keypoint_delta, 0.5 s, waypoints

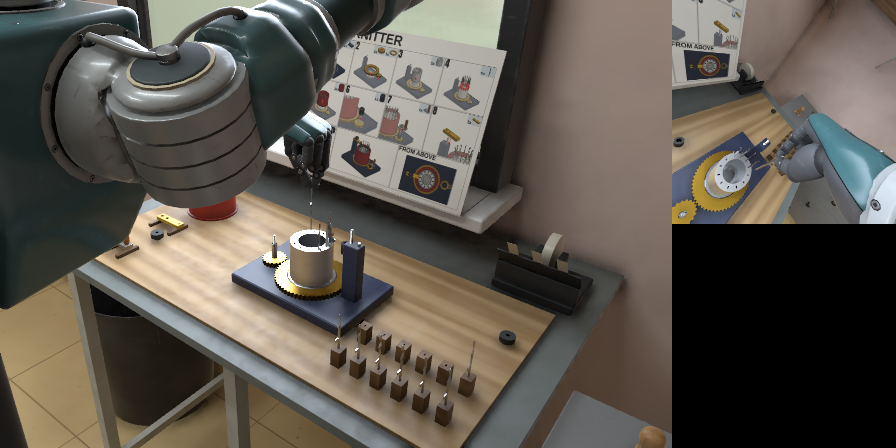R -24 394 864, 11 99 -4, 95 -12 -27, 0, tips 15 40 124, 17 51 125, 7 45 63, -10 43 56, -22 42 51. Base. Camera 636, 2 48 88, 100 -4 0

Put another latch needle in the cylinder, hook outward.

R500534500500499500500499500t502512496i503487496m500500500r500500500l500500500 B500500500
